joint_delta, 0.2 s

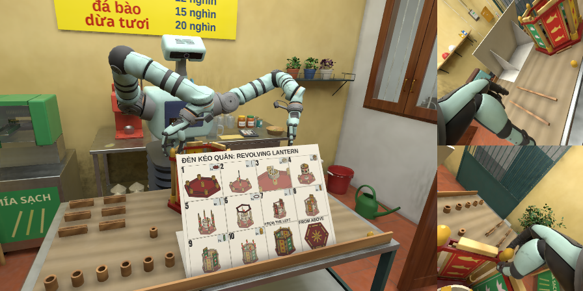R joints 129 39 -114 98 -114 122 -63, 462 -145 206, 10 -7 -99, 0 -100 7, 13, tips 12 21 104, 12 58 105, 6 36 60. L joints 25 115 -21 118 131 -50 4, 410 367 192, 0 0 -100, -87 50 0, 61, tips 13 11 103, 13 -89 104, 5 -36 62. Torso joints 301. Base. Camera 1237 -321 510, -87 38 -33, 39 92 3

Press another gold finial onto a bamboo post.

R510503497497503505488501t500498500i500501500m500500502 L500501499500501501499499i500500500m500500500
